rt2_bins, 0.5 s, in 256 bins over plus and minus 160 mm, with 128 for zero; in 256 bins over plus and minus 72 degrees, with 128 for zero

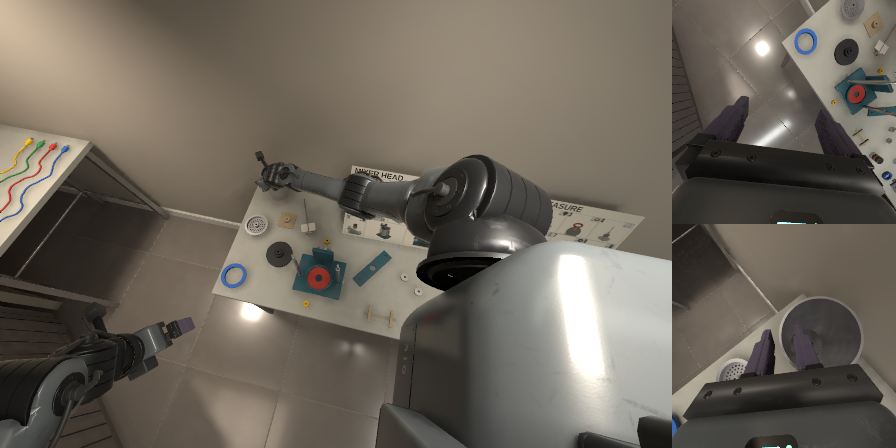R 593 -599 139, 54 -34 -77, -50 -87 3, 30. L 540 -7 396, 15 -23 -96, -75 -66 4, 94. Camera 174 -61 1007, 10 -43 -90, -97 -22 0

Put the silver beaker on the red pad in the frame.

0 128 128 128 128 128 128 202 128 128 128 128 128 128 0
